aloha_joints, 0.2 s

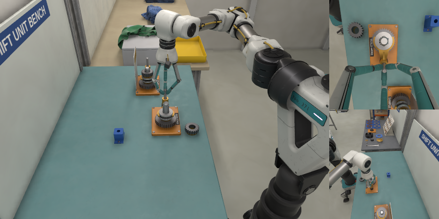R joints 87 107 -67 140 102 -98 80, 309 -471 128, 2 -1 -100, 70 -71 3, 7, tips 0 -9 198, 8 5 199, -9 5 199. Torso joints 306. Base. Camera 577 373 723, -24 -75 -62, -95 30 0
[1.517, 1.872, -1.164, 2.449, 1.786, -1.715, 1.393, 0.04, 0.000, -0.009, 0.198, 0.008, 0.005, 0.199, -0.009, 0.005, 0.199, 0.306, 0.000, 0.000, 0.000]

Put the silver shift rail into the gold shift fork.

[1.516, 1.874, -1.165, 2.448, 1.784, -1.712, 1.389, 0.00, 0.000, -0.010, 0.198, 0.008, 0.005, 0.200, -0.009, 0.005, 0.200, 0.306, 0.000, 0.000, 0.000]
